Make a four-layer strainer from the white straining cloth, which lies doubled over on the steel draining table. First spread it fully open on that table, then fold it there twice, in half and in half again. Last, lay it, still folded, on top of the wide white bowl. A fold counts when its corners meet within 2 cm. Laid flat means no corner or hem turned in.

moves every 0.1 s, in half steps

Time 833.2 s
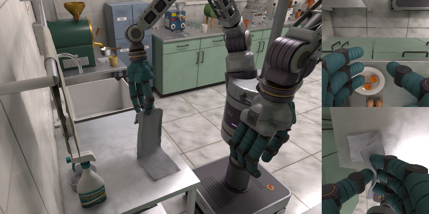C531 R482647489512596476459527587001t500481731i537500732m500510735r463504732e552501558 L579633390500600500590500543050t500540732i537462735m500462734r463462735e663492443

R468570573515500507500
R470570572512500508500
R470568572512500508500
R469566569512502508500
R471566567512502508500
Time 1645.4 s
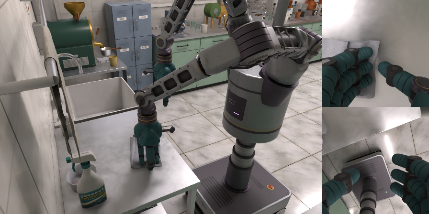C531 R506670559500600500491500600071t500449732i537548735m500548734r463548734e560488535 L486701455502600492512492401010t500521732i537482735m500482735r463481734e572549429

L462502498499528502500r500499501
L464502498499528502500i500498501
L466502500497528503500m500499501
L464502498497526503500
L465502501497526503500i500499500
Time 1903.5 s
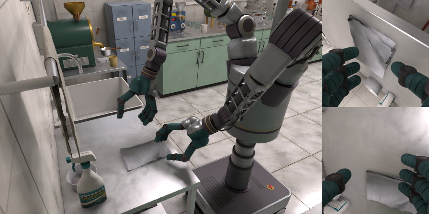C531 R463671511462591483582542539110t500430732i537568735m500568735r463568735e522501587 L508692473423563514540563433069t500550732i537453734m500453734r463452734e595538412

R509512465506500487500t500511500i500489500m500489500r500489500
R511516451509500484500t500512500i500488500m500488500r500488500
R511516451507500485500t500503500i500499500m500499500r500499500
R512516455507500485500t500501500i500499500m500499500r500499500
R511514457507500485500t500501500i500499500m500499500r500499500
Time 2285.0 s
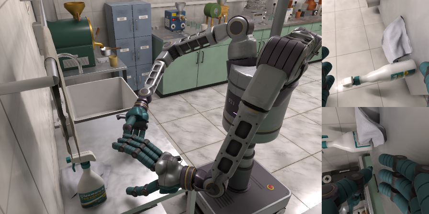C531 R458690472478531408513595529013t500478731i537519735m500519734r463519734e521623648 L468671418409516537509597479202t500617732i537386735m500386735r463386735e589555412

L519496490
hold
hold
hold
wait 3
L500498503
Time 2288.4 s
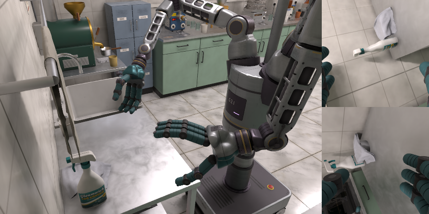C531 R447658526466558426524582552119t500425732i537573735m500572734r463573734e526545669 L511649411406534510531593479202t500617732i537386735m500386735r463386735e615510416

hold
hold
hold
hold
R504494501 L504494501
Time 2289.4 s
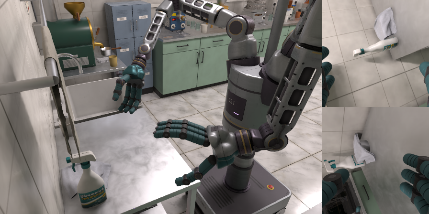C531 R447658526466558426524582552119t500425732i537573735m500572734r463573734e526545669 L511649410406534511531593479202t500617732i537386735m500386735r463386735e615510416

hold
hold
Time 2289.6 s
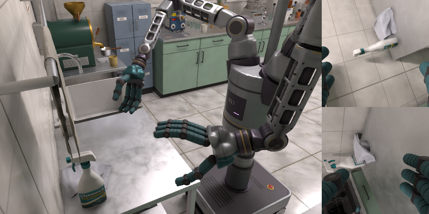C531 R447658526466557426524582552119t500425732i537573735m500572734r463573734e526545669 L511649410406534511531593479202t500617732i537386735m500386735r463386735e615510416

hold
hold
hold
hold
hold
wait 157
done
